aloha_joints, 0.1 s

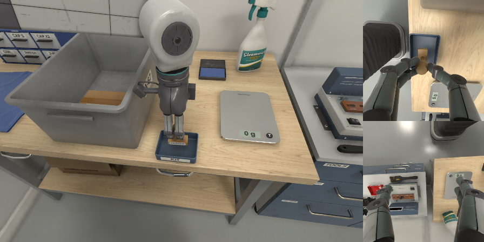R joints 151 66 -106 94 -69 116 120, 488 -362 297, 0 0 -100, 0 100 0, 126, tips 0 -75 146, 12 74 147, -12 74 147. L joints 141 30 -120 103 -61 75 61, 501 70 102, 0 0 -100, 100 0 0, 12, tips 0 15 145, 12 -15 146, -12 -14 146. Torso joints 150. Camera 224 11 454, 64 11 -76, 13 -99 -4
[2.469, 0.532, -2.099, 1.803, -1.066, 1.307, 1.060, 0.10, 0.000, 0.015, 0.145, 0.012, -0.015, 0.146, -0.012, -0.014, 0.146, 2.638, 1.156, -1.843, 1.640, -1.208, 2.016, 2.092, 1.00, 0.000, -0.075, 0.146, 0.012, 0.074, 0.147, -0.012, 0.074, 0.147, 0.150]

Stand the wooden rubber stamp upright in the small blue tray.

[2.463, 0.534, -2.103, 1.807, -1.073, 1.300, 1.062, 0.00, 0.000, 0.006, 0.142, 0.012, -0.009, 0.144, -0.012, -0.008, 0.144, 2.638, 1.156, -1.843, 1.639, -1.208, 2.016, 2.092, 1.00, 0.000, -0.075, 0.146, 0.012, 0.074, 0.147, -0.012, 0.074, 0.147, 0.150]
